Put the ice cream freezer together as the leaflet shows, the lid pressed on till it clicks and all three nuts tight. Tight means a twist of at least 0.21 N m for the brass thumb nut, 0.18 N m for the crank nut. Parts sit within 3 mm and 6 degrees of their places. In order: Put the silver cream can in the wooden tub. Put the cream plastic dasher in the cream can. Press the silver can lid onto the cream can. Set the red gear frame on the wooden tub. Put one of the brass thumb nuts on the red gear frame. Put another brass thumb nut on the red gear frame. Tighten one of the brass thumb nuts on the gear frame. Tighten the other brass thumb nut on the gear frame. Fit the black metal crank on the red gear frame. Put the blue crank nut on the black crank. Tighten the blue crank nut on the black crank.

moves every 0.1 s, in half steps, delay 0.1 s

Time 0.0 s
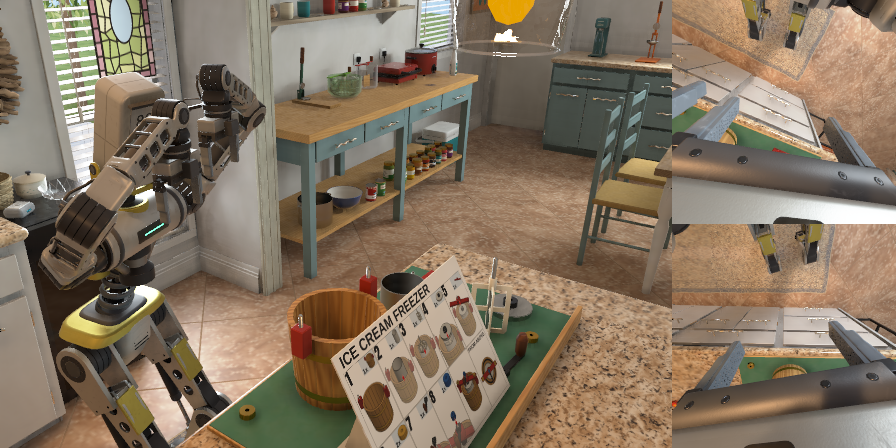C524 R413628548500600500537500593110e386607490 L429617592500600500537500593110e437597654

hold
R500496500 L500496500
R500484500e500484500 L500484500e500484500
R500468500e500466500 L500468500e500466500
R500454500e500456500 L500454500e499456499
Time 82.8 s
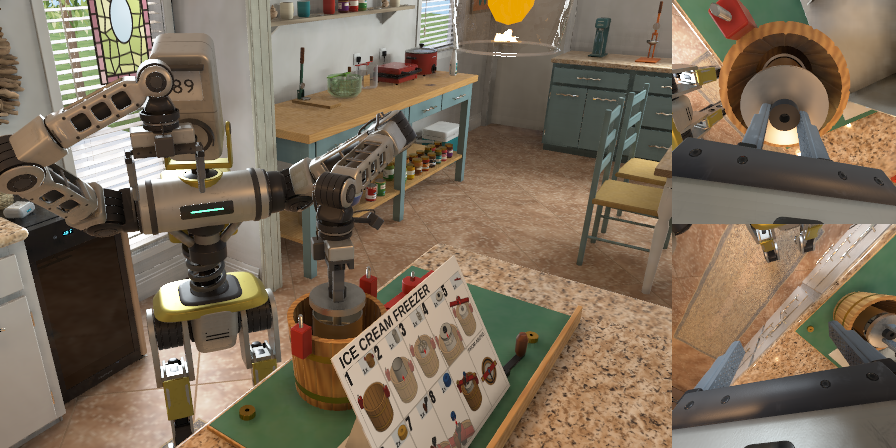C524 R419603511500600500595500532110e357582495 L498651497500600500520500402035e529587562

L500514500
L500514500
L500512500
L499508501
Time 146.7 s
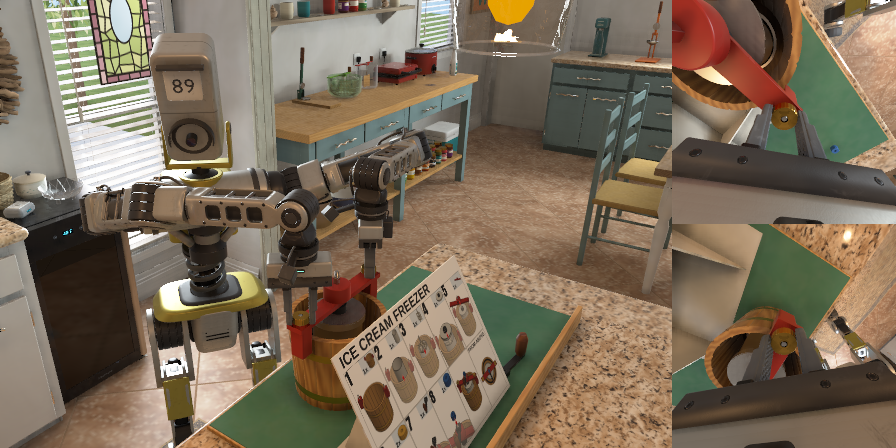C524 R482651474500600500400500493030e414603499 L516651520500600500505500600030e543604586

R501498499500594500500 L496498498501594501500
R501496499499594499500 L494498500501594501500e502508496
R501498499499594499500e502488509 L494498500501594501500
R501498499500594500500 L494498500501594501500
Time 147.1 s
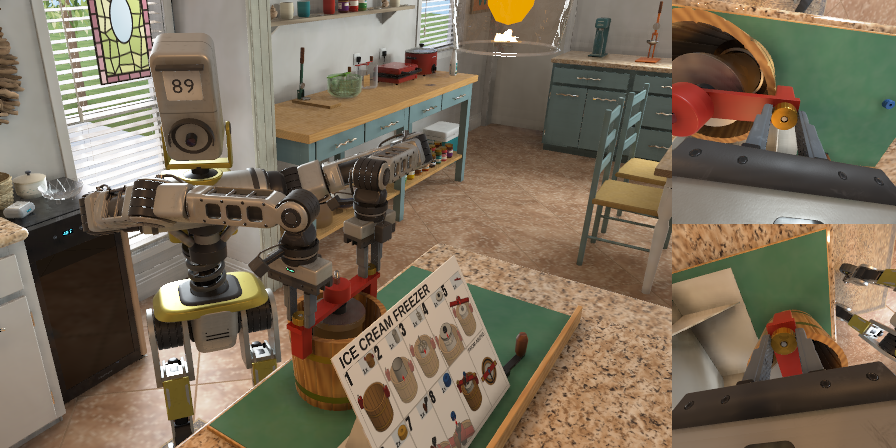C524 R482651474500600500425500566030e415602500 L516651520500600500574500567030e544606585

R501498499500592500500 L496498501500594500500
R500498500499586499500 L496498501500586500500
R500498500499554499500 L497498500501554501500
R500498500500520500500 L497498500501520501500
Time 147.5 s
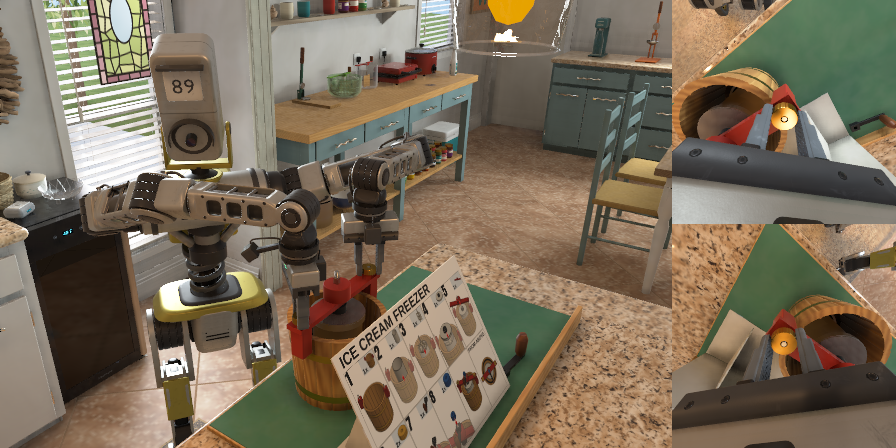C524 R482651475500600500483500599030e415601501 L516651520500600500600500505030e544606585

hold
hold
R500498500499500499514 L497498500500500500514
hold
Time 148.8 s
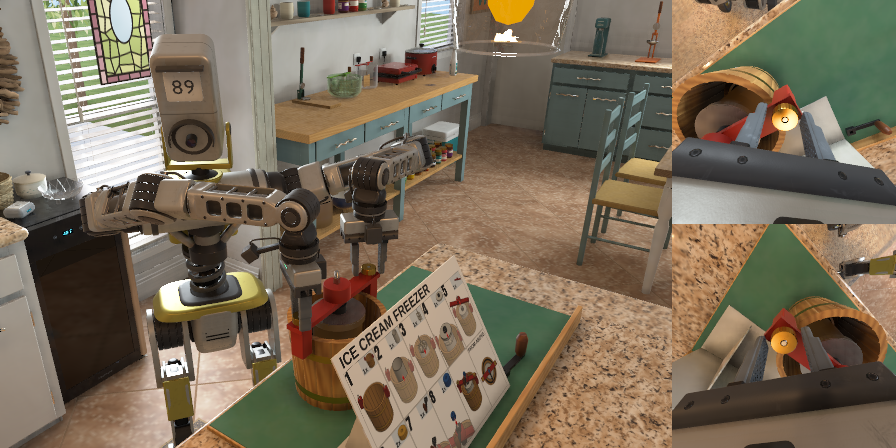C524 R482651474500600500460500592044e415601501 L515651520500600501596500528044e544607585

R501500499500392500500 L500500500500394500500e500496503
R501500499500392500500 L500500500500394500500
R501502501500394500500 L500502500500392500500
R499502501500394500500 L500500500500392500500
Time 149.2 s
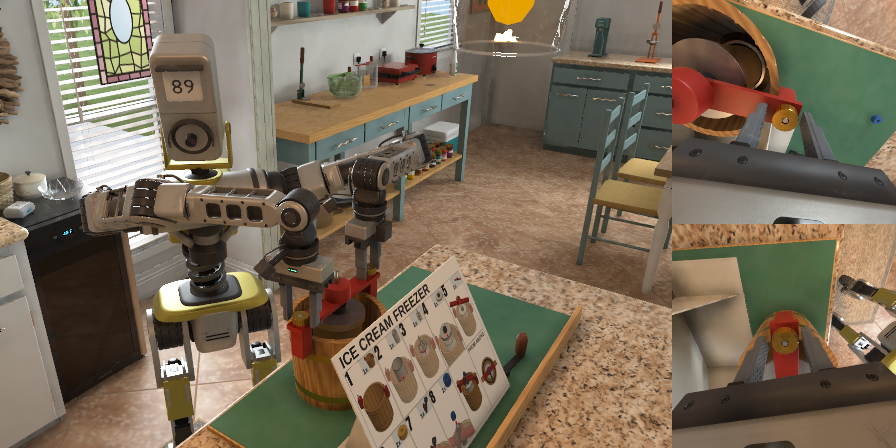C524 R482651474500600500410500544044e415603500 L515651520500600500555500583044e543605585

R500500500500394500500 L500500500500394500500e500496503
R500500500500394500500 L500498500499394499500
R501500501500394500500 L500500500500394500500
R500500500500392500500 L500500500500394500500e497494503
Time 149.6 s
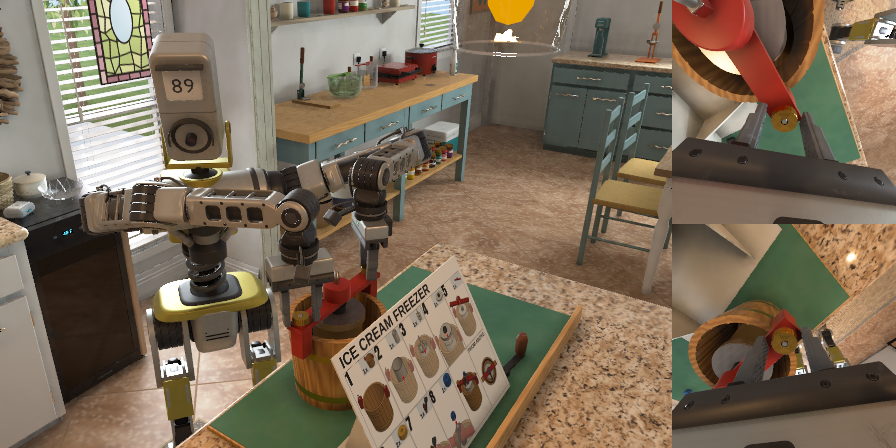C524 R482651474500600500410500457044e415604499 L515651520500600500469500595044e543603586

R500500500500392500500 L500500500500394500500
R500500500500394500500 L500500500500394500500
R500498500500394500500 L500500500500392500500
R500498500501394499500 L500500500500392500500e497492503
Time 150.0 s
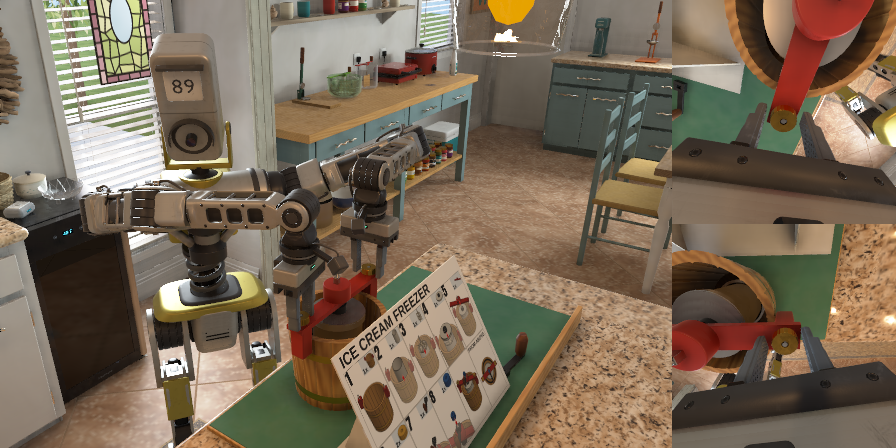C524 R482651475500600500468500405044e415605498 L515651520500600500410500544044e542601587

R500500500500394500500 L500498500499394499500
R500500500500394500500 L500500500500394500500
R500502500500394500500 L500500500500394500500e494488502
R500500500500394500500 L500500500500394500500
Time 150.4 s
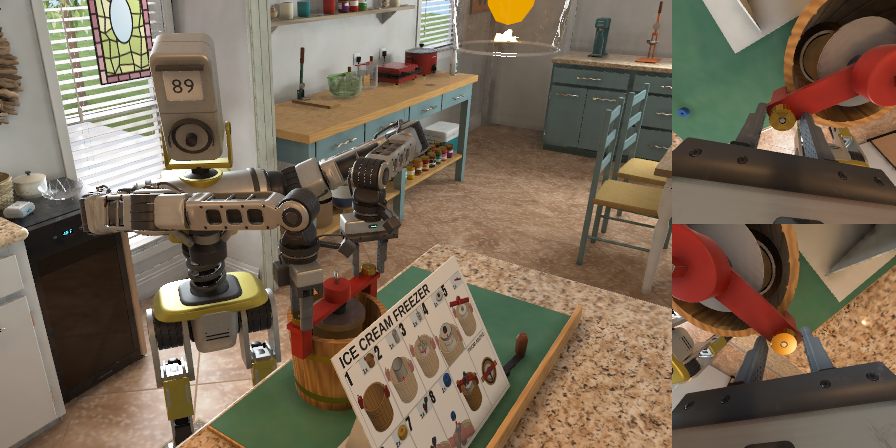C524 R482651475500600500546500411044e415606498 L515651520500600500406500465044e541598588

R499500499500392500500 L500498500500394500500
R500500500500392500500 L500498500500394500500e493486501
R500500500500394500500 L500500500500392500500
R500500500500394500500 L500500500500392500500
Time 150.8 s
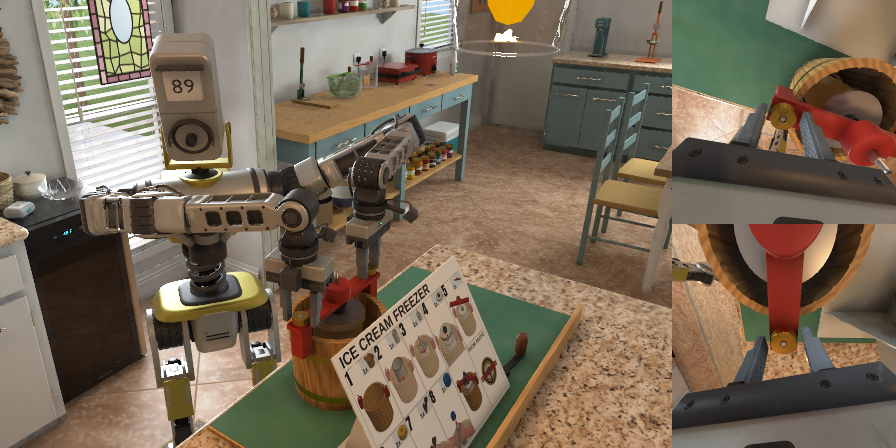C524 R482651475500600500596500472044e415608497 L515651520500600500460500409044e539595588

R500500500500394500500 L500500500500394500500e490482501
R500500500500394500500 L500500500500394500500
R500500500500394500500 L500502500500394500500
R500500500500400500500 L500500500500402500500e487482501
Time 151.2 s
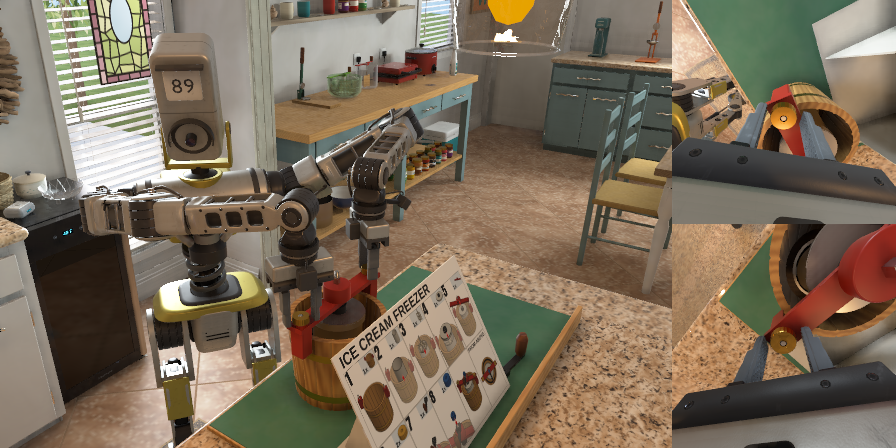C524 R482651475500600500587500549044e415608497 L515651520500600500538500408044e537591589

R500500500500438500500 L500500500500438500500
R500500500500478500500
L500500500501496501500
R500500500500500500495 L500500500501500501495
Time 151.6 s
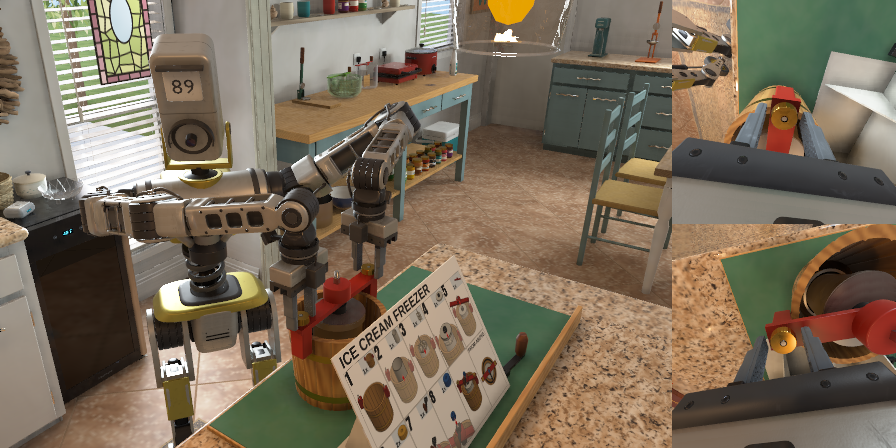C524 R482651475500600500555500584044e415609497 L515651520500600500576500435044e535589589

hold
L500500500500500500495
R500500500500500500495
L500500500500500500495
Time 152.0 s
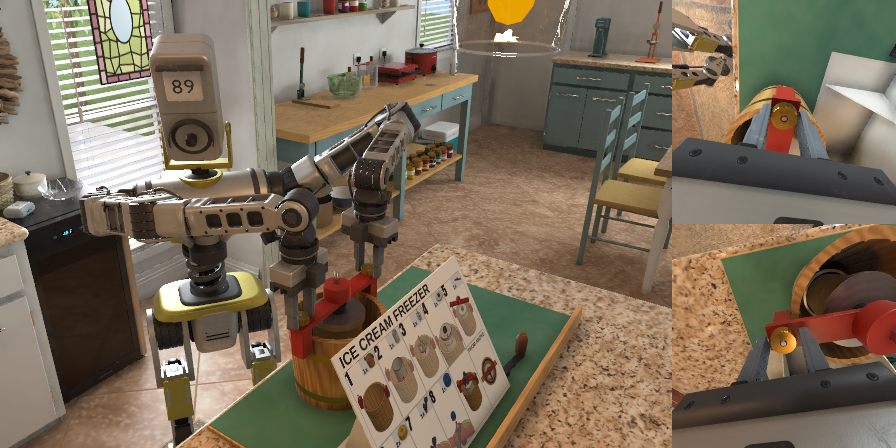C524 R482651475500600500555500584039e415609497 L515651520500600500576500436034e535589589

R500500500500500500495
L500500500500500500495
R501500501500500500495
L500500500500502500495
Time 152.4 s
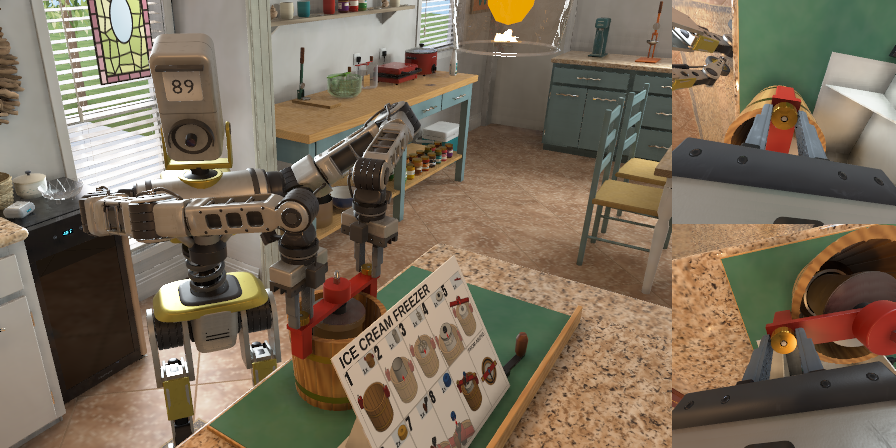C524 R482651475500600500555500584031e415609497 L515651520500600500577500436030e535589589

R501500501500500500495
R501500501500508500500 L500500500500506500504
R500500500500540500500 L500500500500538500500
R500500500500574500504 L500500500500574500500
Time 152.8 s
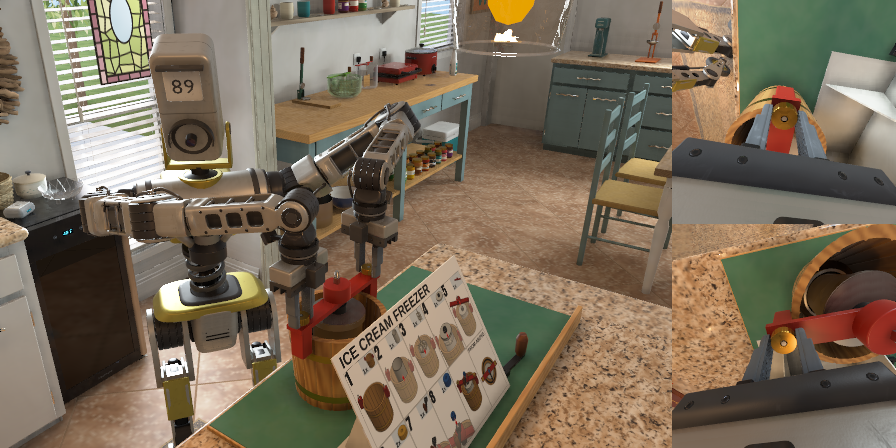C524 R482651475500600500556500583031e415609497 L515651520500600500575500434030e535589589

R501500501500590500500 L500500500500590500500
R501500501500592500500 L501500499500592500500e514522498
R501500501500592500500 L501500499500592500500
R501500501500592500500e501490504 L501500499500592500500
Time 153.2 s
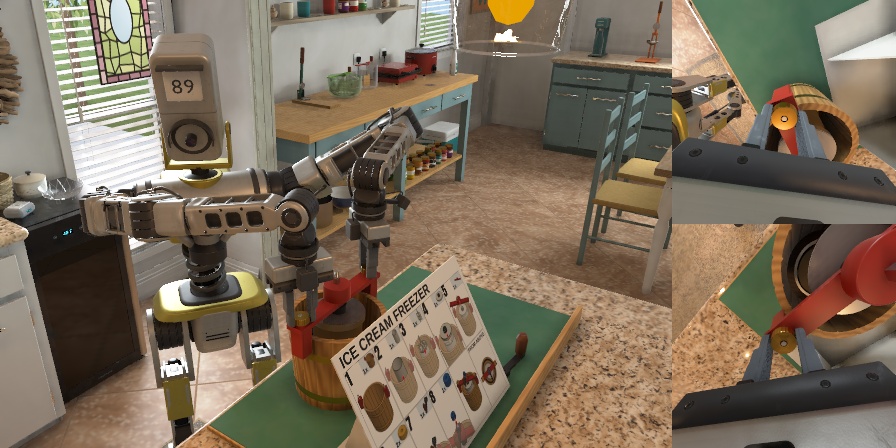C524 R482651475500600500594500535031e415609497 L515651520500600501523501403030e538592588

R501500501500592500500 L501500499497592500500
R501500501500592500500 L500500497497592500500
R501498501500592500500 L500500497500594500500
R501498501501592499500 L500500497500594500500e509516495
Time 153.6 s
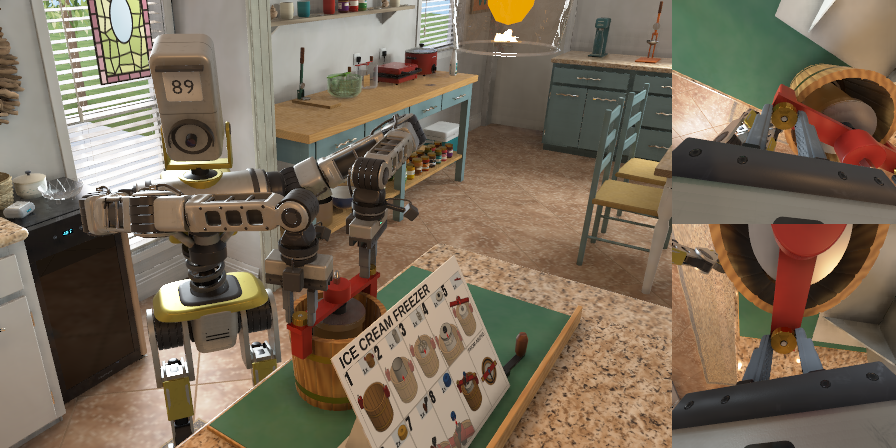C524 R482651475500600500594500467031e415607498 L515651520500600500456500410030e539596588

R501498501501592499500 L502498496499592501500
R503500500500594500500 L500498494499592501500
R503498500500594500500 L500498494497592500500
R503498500501592499500 L500498494497592500500
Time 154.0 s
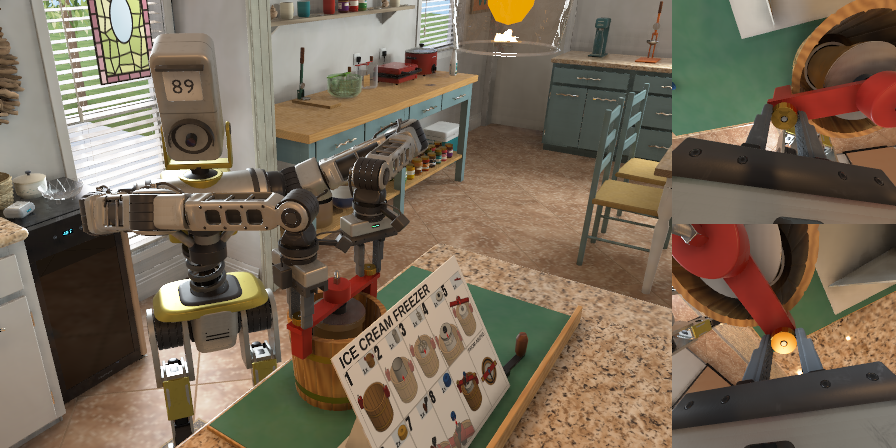C524 R482651475500600500551500414030e415606498 L515651520500600501408500460030e541598587

R503498500501592499500 L499500496499594501500e506514495
R503498500500592500500 L498500494499594501500
R503498500499592499500 L498500494499592501500
R501498499499594499500 L498500494499592501500
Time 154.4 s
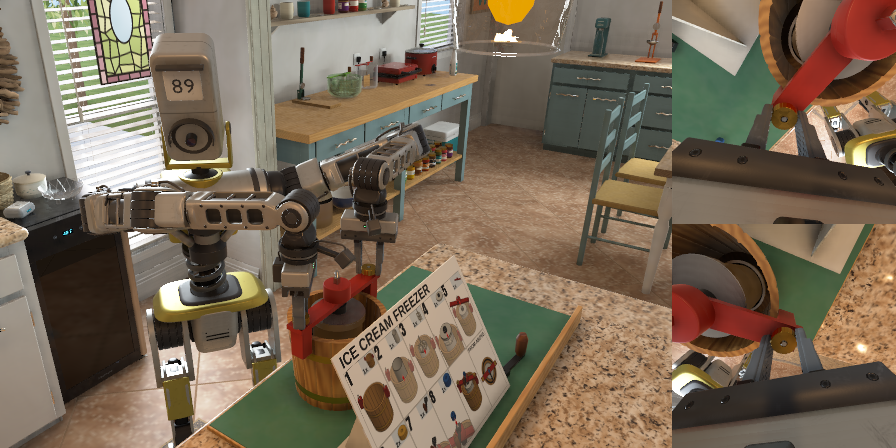C524 R482651475499600500492500400030e415606498 L515651521500600501402500520030e542601587

R501498499499594499500 L496500496499592501500e504512496
R501498499500586500500 L496500496499586501500
R501498499500554500500 L496500496499556501500
hold
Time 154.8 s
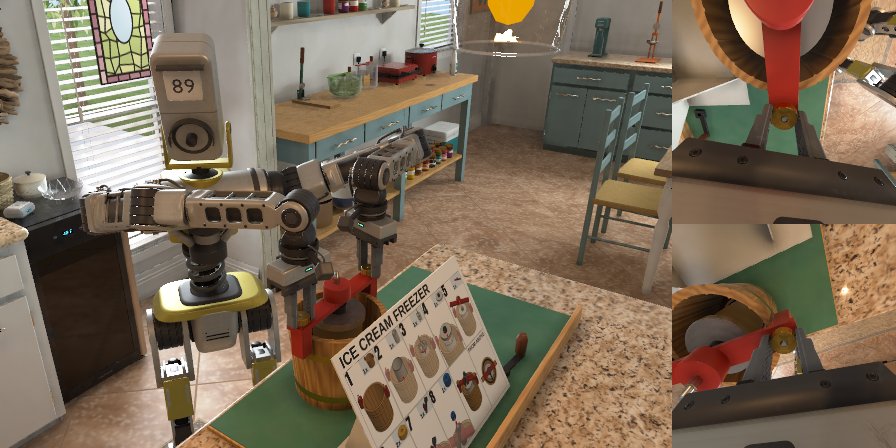C524 R482651474499600500425500434030e415605499 L516651521501600500443500582030e543603586

hold
R501498499499500499500
hold
hold
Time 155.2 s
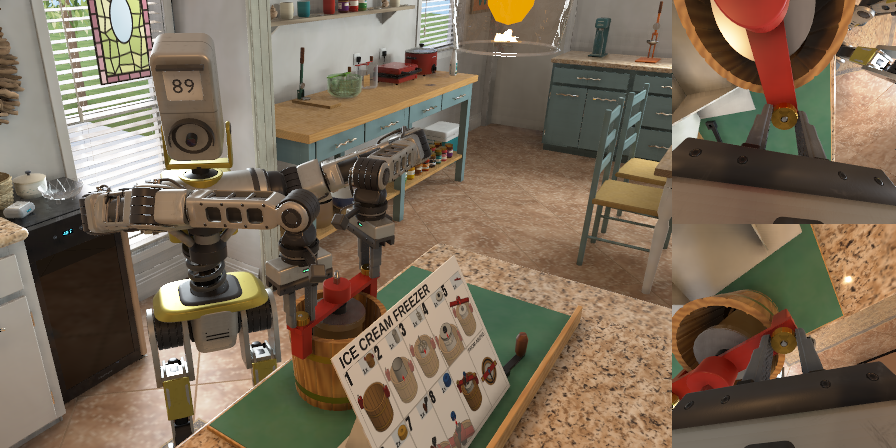C524 R482651474500600500420500440030e415605499 L516651521501600500451500587030e543603586

R501498499500534500500 L496500496500534503500
R501498499499570499500 L496500496500570503500
R501498499499584499500 L496498496500584503500
R501498499501584499500 L496498496499584501500e503510495
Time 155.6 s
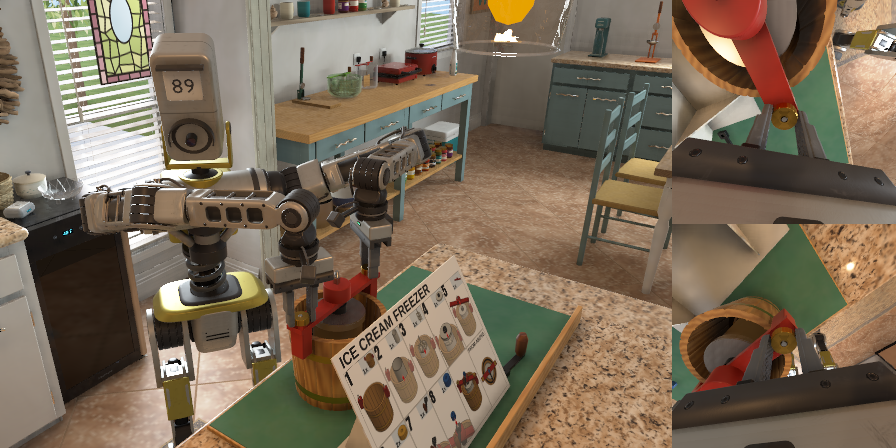C524 R482651474500600500407500463030e415604499 L516651520500600500474500597030e543603586

R501498499501584499500 L495498497499584501500
R501498499499584499500 L495498497499586501500
R501498499499584499500e502488509 L495498497500586500500
R501498499500586500500 L495498497501586501500
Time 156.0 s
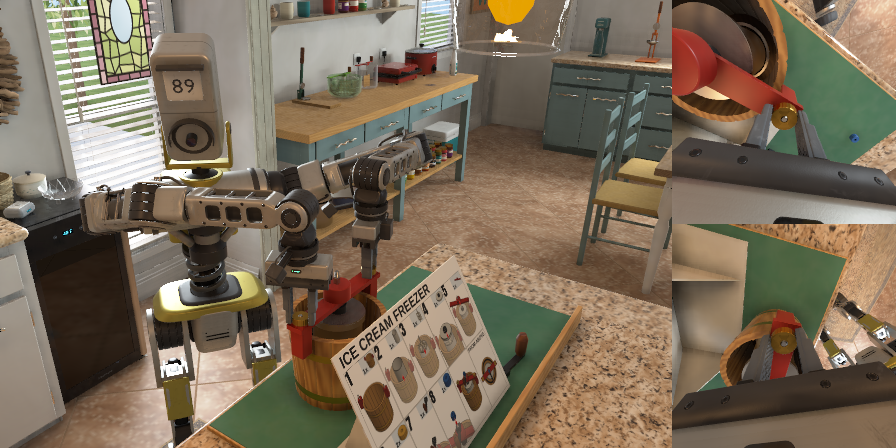C524 R482651474500600500403500525030e415603499 L516651520500600500537500593030e543605586

R501498499500586500500 L496498498501584501500
R503498500499584499500 L496498498499584501500
R503498500499584499500 L496498498499586501500e504510496
R500498500500584500500 L496498498500586500500
